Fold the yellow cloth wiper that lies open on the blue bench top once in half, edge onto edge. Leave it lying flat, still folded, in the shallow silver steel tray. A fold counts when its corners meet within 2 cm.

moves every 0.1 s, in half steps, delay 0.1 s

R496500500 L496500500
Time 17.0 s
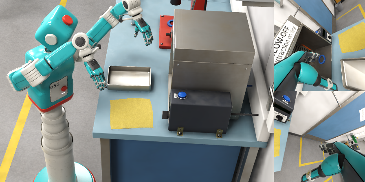C542 R473768557500600500566500425063t510492581i514569582m503570583r492570580l481569568e416760558 L514778638500600500433500575063t510508581i514431582m503430583r492430580l481431568e479779682

R496494500 L496494502
R496480502e502484504 L496480502e507488496
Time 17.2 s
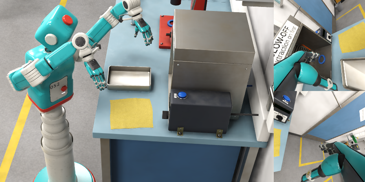C542 R473768557500600500566500425063t510492581i514569582m503570583r492570580l481569568e416760558 L514778638500600500433500575063t510508581i514431582m503430583r492430580l481431568e479779682

R495464503e502466504 L496464502e512474496
R495450503e501454506 L496450500e509458495
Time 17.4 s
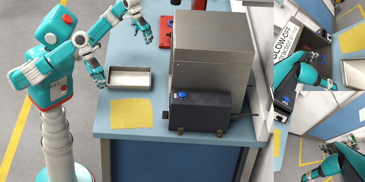C542 R473765558500600500566500425063t510492581i514569582m503570583r492570580l481569568e416758559 L514776638500600500433500575063t510508581i514431582m503430583r492430580l481431568e479778682

R496444500e504452512 L496442500e503446496
R496444500e505452513 L496444500e501446497
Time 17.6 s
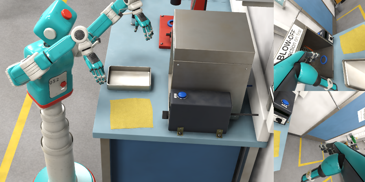C542 R473758558500600500566500425063t510492581i514569582m503570583r492570580l481569568e416751560 L514768639500600500433500575063t510508581i514431582m503430583r492430580l481431568e480770682

R496452500e504456507 L496452500e502454499
R497454499e503456505 L497454499e504456498
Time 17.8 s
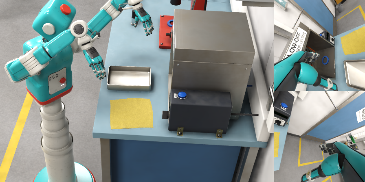C542 R473753558500600500566500425063t510492581i514569582m503570583r492570580l481569568e416746561 L514763639500600500433500575063t510508581i514431582m503430583r492430580l481431568e480765681

R497460499e502458504 L497458499e504460500
R497470499e501464497 L497470499e509472500
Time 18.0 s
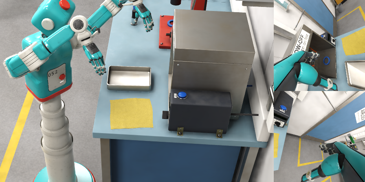C542 R473750558500600500566500425063t510492581i514569582m503570583r492570580l481569568e416743561 L514760638500600500433500575063t510508581i514431582m503430583r492430580l481431568e480763681

L496486500e510488497
hold
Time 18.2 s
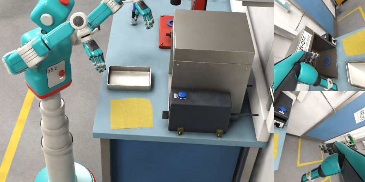C542 R473747558500600500566500425063t510492581i514569582m503570583r492570580l481569568e416738560 L514757638500600500433500575063t510508581i514431582m503430583r492430580l481431568e481759681

hold
L496498502
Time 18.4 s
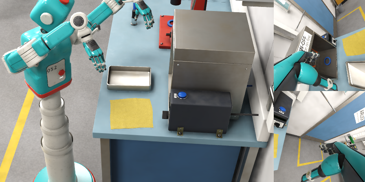C542 R474747557500600500566500425063t510492581i514569582m503570583r492570580l481569568e416739560 L514757638500600500433500575063t510508581i514431582m503430583r492430580l481431568e481760681

hold
hold
R494516506499504498500t500501500i500499500m500499500r500499500 L494514489500504500500
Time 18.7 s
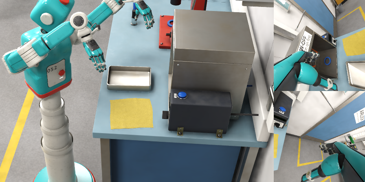C542 R473747557500600500566500425063t510492581i514569582m503570583r492570580l481569568e416739560 L514757638500600500433500575063t510508581i514431582m503430583r492430580l481431568e481760681

R491536509499510498500m500499500r500497500l500498501e489502488 L491532475500508500500t500498500i500501500r500501500l500501500e515528494
R488562516501516497500t500515503i500492502m500495500e485508481 L489556458497516499500t500492502i500504501m500502500e512534501
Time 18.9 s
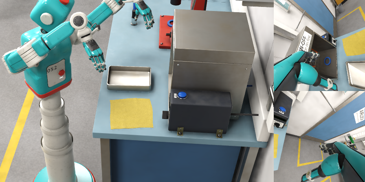C542 R473748558500600500566500425063t510493581i514569582m503570583r492570580l481569568e415739560 L514758638500600500434500575063t510508581i514431582m503430583r492430580l481431568e482761681

R486580521501520497500t500503501i500497501r500496500l500497502 L486574444497522499500t500498501i500501501m500501500r500502500l500501501e499522507
R485592526501522497500t500510501i500494501m500498500r500498500 L482584437498524501500m500502500
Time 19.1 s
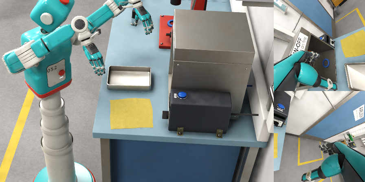C542 R473754559501600500562499421062t510495582i514567583m503568583r492568580l481567568e413739558 L513764633500600500438500578063t510505582i514432582m503430583r492431580l482433568e483764681

R485594526501524497500t500498499i500499499m500497500r500497500 L481588435498524501500i500501500m500502500r500502500l500501501
R485594526501524497500t500514501i500493501m500495500l500498501 L484588436496524502500i500501500
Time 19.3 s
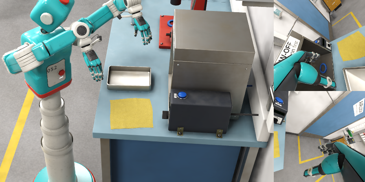C542 R472764562502600500555499417055t510500583i514564584m503565583r492566580l481566569e413742555 L512772627500600499445501584062t510504582i514432583m503431583r492432580l481432568e482765682

R486594525499524498500t500498499i500499499m500496500r500496500l500497501 L486588435496524502500t500499500i500501500m500502500r500502500l500502501
R486594525499524498500t500508500i500496500 L486588435498524501500t500490501i500501500m500503500
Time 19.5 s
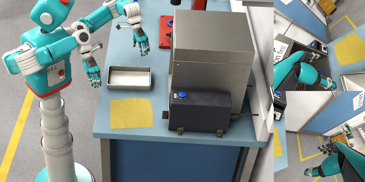C542 R470774564503600500548499412050t510502583i514562583m503563583r492564580l481565570e414745554 L511782620499600498453501588061t510505582i514436584m503433583r492433580l481433569e483766682

R485594526501526497500t502522496i500488500m500494500r500496500l500497501 L485588433498524501500t500498500i500498499m500502500r500502500
R485594526501524497500t500498499i500501500m500498500 L484586436498524501500t500492501i500501500m500503500
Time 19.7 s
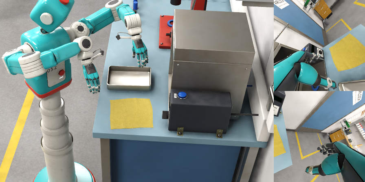C542 R469786568503600499538498407043t510507583i514559583m503561583r492562580l481562571e419749553 L509793611498600498463502593054t510500583i514438584m503435583r492434580l481435569e488770677

R486592525499524498500t501512497i500491499m500492499r500496500l500497501 L484584436498524501500t501484500i500506500m500506500r500502500l500501500
R486590525499522498500t499487500i500504499m500499500 L484580441498522501500t500499500i500497499m500501500r500501500
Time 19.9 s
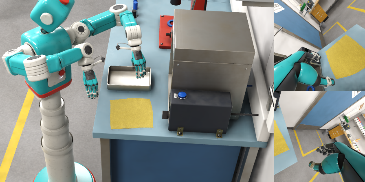C542 R468796570504600499530498405031t511515583i514555584m503558583r492560580l481561571e423753554 L508802605497600497471502596051t510498583i514439584m503436583r492435580l481435569e491775673

R485588524499522498500t500493500i500501499m500498500r500496500l500496501 L485576442498520501500t500493500i500499500m500503500r500501500l500501501
R487586523498522496500r500498500 L486574444498520501500t500508499i500492498m500499500r500501500
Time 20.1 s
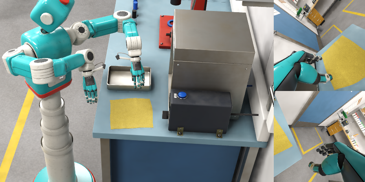C542 R467806573504600498522497402031t510513582i514553583m503556582r492558580l481559571e427758556 L507811598496600497478502598042t510492583i514442585m503438583r492436580l481436569e494781668

R486582521498520496500t500497500i500501500m500499500r500498500 L486570449498520501500t500508499i500496498m500499500
R489566517501516497500i500499500e523564508 L489556458498516501500i500497498
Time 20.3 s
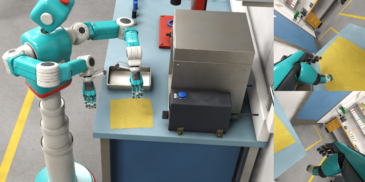C542 R466815575505600497514496401039t510507582i514556583m503556583r492556580l481557572e430764558 L505819592496600497486503599045t510494583i513440584m503439583r492436580l481436570e495786662

R491546512502510499500e512558501 L491538471497510499500i500498498e503524476
R494522506500506500500e504534500 L492518486499506498500e502514483
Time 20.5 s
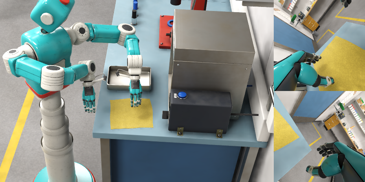C542 R465821577506600497509496400038t510507582i514555583m503555583r492556580l481557572e431770558 L505824588495600496491503600051t510500582i513440584m503438583r492436580l481436570e495789659

L495504496500502500500
hold
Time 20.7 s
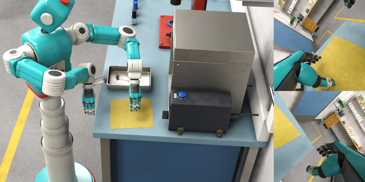C542 R465823577505600497508496400038t510507582i514555583m503555583r492556580l481557572e432771558 L504826587495600496493504600053t510501582i513439584m503437583r492436580l481436570e496790659

hold
hold
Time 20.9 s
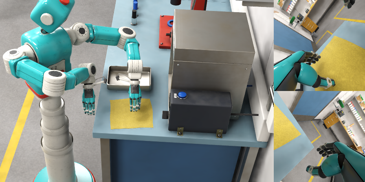C542 R465823577505600496507496400038t510507582i514555583m503555583r492556580l481557572e432771558 L504826587495600496493504600053t510501582i513437582m503437583r492436580l481436570e496790659

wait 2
R494498501 L494496501
hold
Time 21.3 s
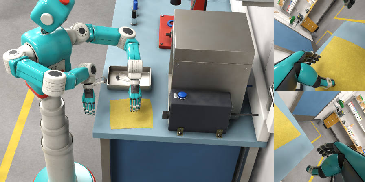C542 R465823577505600496507496400038t510507582i514555583m503555583r492556580l481557572e432771558 L504826587495600496493504600054t510501582i513437582m503437583r492436580l481436570e496790659

hold
hold
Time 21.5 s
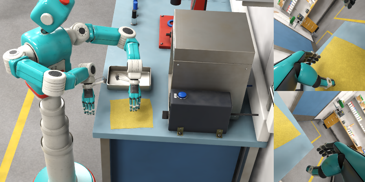C542 R464823577505600496507496400038t510507582i514555583m503555583r492556580l481557572e432771558 L504825587495600496493504600054t510501582i513437582m503437583r492436580l481436570e496790659

L496508502
L496520502
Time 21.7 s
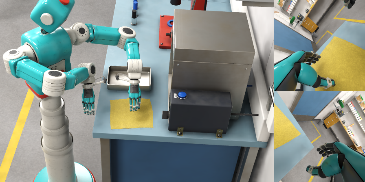C542 R464823577505600496507496400038t510507582i514555583m503555583r492556580l481557572e432771558 L504826587495600496492504600054t510501582i513437582m503437583r492436580l481436570e496790659

L496534502
L496540500
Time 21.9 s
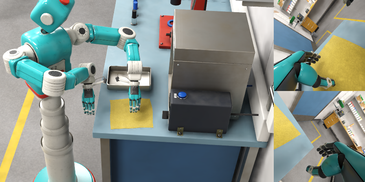C542 R464823577505600496507496400038t510507582i514555583m503555583r492556580l481557572e432771558 L504830587495600496493504600054t510501582i513437582m503437583r492436580l481436570e495791659

L496536500
L496526502
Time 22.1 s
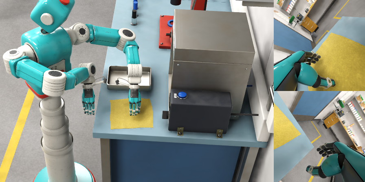C542 R464823577505600496507496400038t510507582i514555583m503555583r492556580l481557572e432771558 L504834587495600496492504600054t510501582i513437582m503437583r492436580l481436570e495793658

L498514501
L497508499
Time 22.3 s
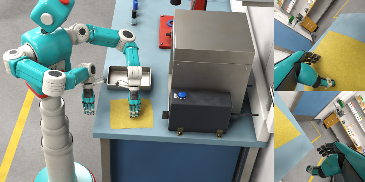C542 R464823577505600496507496400038t510507582i514555583m503555583r492556580l481557572e432771558 L504836587495600496493504600054t510501582i513437582m503437583r492436580l481436570e494793658

hold
hold
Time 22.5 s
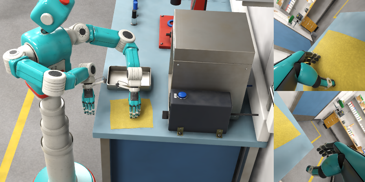C542 R464823577505600496507496400038t510507582i514555583m503555583r492556580l481557572e432771558 L504836587495600496493503600054t510501582i513437582m503437583r492436580l481436570e494794658

L496500502
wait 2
L496502500
L496504500
L496504502
Lt501499500
hold
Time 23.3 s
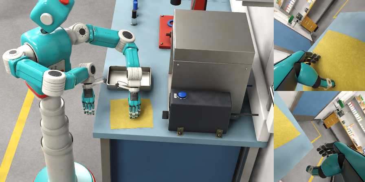C542 R464823577505600496507496400038t510507582i514555583m503555583r492556580l481557572e432771558 L504836587495600496493503600054t509501582i513437582m503437583r492436580l481436570e494794658

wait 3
L496502493i500499500m500499500
L495502482
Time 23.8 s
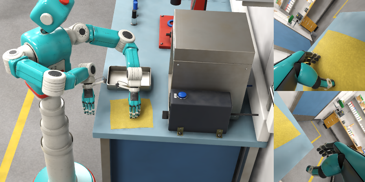C542 R464823577505600496507496400038t510507582i514555583m503555583r492556580l481557572e432771558 L504836587495600496493503600054t510501582i513437582m503437583r492436580l481436570e494794658

L497502472
L496502468
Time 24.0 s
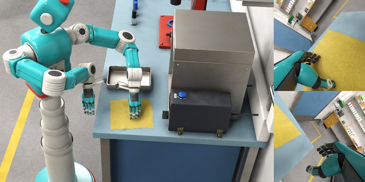C542 R464823577505600496507496400038t510507582i514555583m503555583r492556580l481557572e432771558 L504836585495600496492503600056t510503582i513437582m503437583r492436580l481436570e495795655

L497500472t501498501
L495496482t501497501
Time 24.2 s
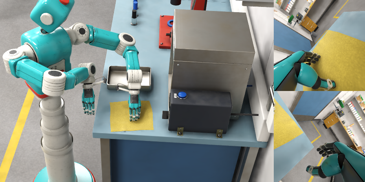C542 R464823577505600496507496400038t510507582i514555583m503555583r492556580l481557572e432771558 L504836582495600496492503600056t510503582i514436582m503437583r492436580l481436570e495796652

R500500500 L498488492t501496501i500501500m500499500
R505500502e500510500 L504478498
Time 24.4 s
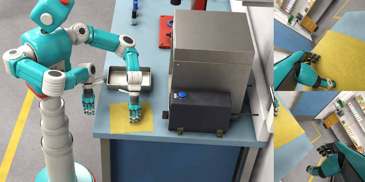C542 R465823577505600496507496400038t510507582i514555583m503555583r492556580l481557572e432771558 L504836580495600496492503600055t511502582i514436582m503437583r492436580l481436570e495796651

R522504502e506522506 L517474502t500498500i500503500m500501500r500506500l500505502
R544510506e515536519 L537476505t499498500i500503501r500507500l500506502
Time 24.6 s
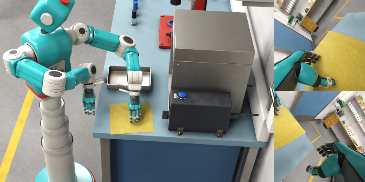C542 R466823577505600496507496400038t510507582i514555583m503555583r492556580l481557572e432773559 L505833580495600496493503600053t511500583i513437582m503436583r492436580l481436570e495795651

R565516506e521544532 L553480506t499497499i500506500m500505500r500505500l500504502
R575516505e526544545 L562480505m500505500r500502500l500502500
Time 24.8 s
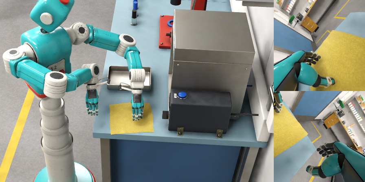C542 R470824577505600496507496400038t510507582i514555583m503555583r492556580l481557572e433776560 L508832580495600496492503600051t511499583i513439583m503437583r492441580l481440572e496795651

R568514504e523538547 L556482504t500497500m500505500r500502500l500502500
R552512504e516530542 L542484502
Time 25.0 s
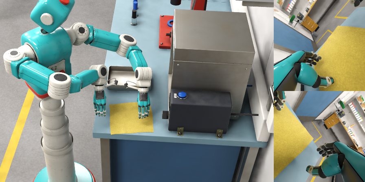C542 R480827578505600497507496400038t510507582i514555583m503555583r492556580l481557572e437782567 L517830581495600496492504600044t510496582i513443583m503441583r492443580l481442572e497793648

R530508502e513520532 L524490503t500495500i500502500m500501500r500502500
R512502501 Lt500498500m500503500
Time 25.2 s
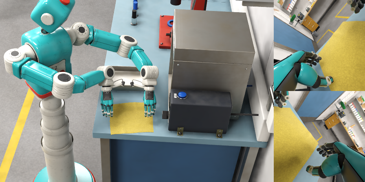C542 R485828578505600497507496400038t510507582i514555583m503555583r492556580l481557572e438784570 L521828581495600496492504600042t510495582i513444582m503443583r492444580l481443572e497793647

Lt500497500i500503500m500501500
L496498500t499500500i500501500
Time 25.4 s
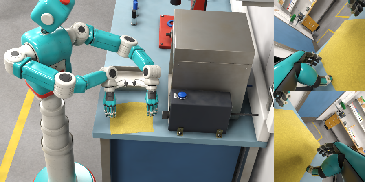C542 R486828578505600496507496400038t510507582i514555583m503555583r492556580l481557572e438784570 L522828581495600496492503600039t510493582i513445582m503443583r492445580l481443572e497793646

Lt499500500m500501500
R496502500 L496500502t500501500i500499500
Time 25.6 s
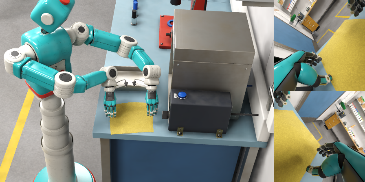C542 R486828578505600496507496400038t510507582i514555583m503555583r492556580l481557572e438784571 L522828581495600496492503600038t510493582i513446582m503444583r492445580l481443572e497793646

R497514499500498500500e498516505 L496512502500498500500
R497526499500496500500e498528508 L497524504500496500500
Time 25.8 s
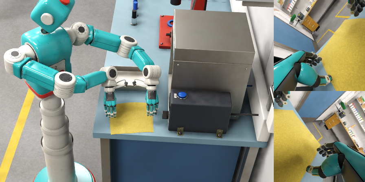C542 R486829578505600496508496400038t510507582i514555583m503555583r492556580l481557572e438785571 L522829581495600496492504600038t510493582i513446582m503445583r492445580l481443572e497793646

R497532499500496500500e496534509 L497532504
R497532499e494532510 L497532504499496498500
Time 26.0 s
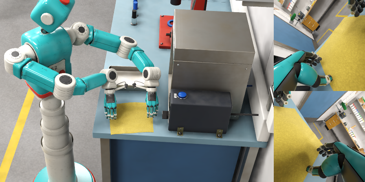C542 R486833578505600497510496401038t510507582i514555583m503555583r492556580l481557572e438789571 L522833582495600496491504600038t510493582i513445582m503445583r492445580l481443572e496795646

R497524499500498500500 L497524504
R496516500r500498500l500497500 L495516503i500501500r500502500l500502500
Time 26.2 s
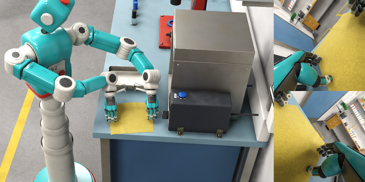C542 R487835578505600497510496401038t510507582i514555583m503555583r492556580l481557572e437791572 L522835582495600496490504599038t510493582i513445582m503445583r492445580l481443572e496795646

R495508503t500506499i500497500m500498500r500494500l500494500 L495506503t500494500i500504500m500502500
R496506505499500498500t499504500i500495500m500495500r500495500l500496500 L496504505t500496500i500505500m500505500r500505500l500505500
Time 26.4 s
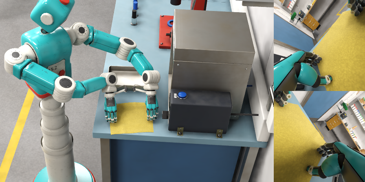C542 R486836579505600497510496401036t511508582i514554583m503555583r492554580l481554572e437792572 L522836582496600495490504599037t509492582i513446582m503445583r492446580l481445572e496796646

R498506505t499504500i500495500r500495500l500496500 L498504505t501495500i500505500r500505500l500505500
R498506505t499504500i500495500m500495500r500495500l500495500 L497504506498500501500t501496500i500505500m500505500r500505500l500505500
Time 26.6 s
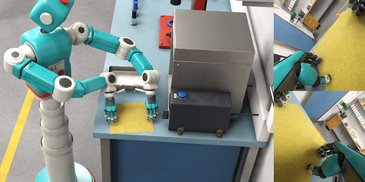C542 R486836579506600497510496401031t511510582i514551583m503552583r492551580l481552572e437792572 L522836583496600496490504599032t509491582i513449583m503448583r492448580l481447572e496796647

R497506506t499504500i500495500m500495500r500495500 L495504507t501496500i500504500m500505500r500505500l500505500
R495506507497500499500t500509500i500495500m500490500r500495500l501495500 L496504509t501490500i500504500m500505500r500505500l500505500
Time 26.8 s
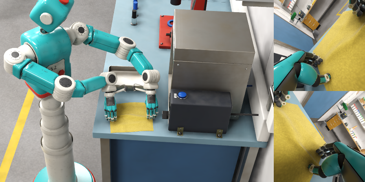C542 R486836580506600497510496401025t510513581i514548583m503549583r492547580l481548572e437792573 L522836583495600495490504599026t509488582i513453583m503451583r492452580l481451572e496796647

R495504507496500500500i500495500m500495500r500495500l501495500 L496504509497500499500i500504500m500505500r500505500l500505500
R495504507t500502501i500495500m500495500r500495500l500495500 L496504509t501497500i500504500m500505500r500505500l500505500
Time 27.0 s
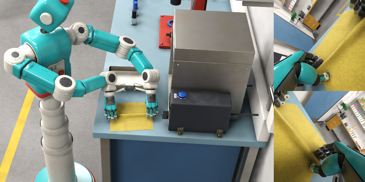C542 R486836581506600496511495401018t510517581i514546583m503544583r492545580l482546572e438792573 L522836584495600495489505599020t510484582i513454583m503454583r492454580l481453572e496796648

R497506506t499502501i500495500m500495500r500495500l500495500 L495504507t500497500i500504500m500505500r500505500l501505500
R497504506t499501501i500495500r500495500l500495500 L495504507498500501500t500498500i501504500m500505500r500505500l501505500
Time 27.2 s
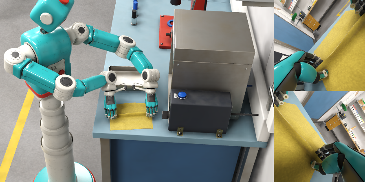C542 R486836581506600495511495401012t510520581i514543583m503543582r492542580l482543572e438792574 L522836585496600494490506599014t510480581i513457583m503457583r492457580l481456572e496796649

R495504507497500499500t500501501i500495500m500496500r500495500l500495500 L495502507t500499501i501504500m500505500r500505500l500505500
Rt500502501i500495500m500496500r500495500l500495500 L497502506t500499501i500504500m500504500r500505500l500505500
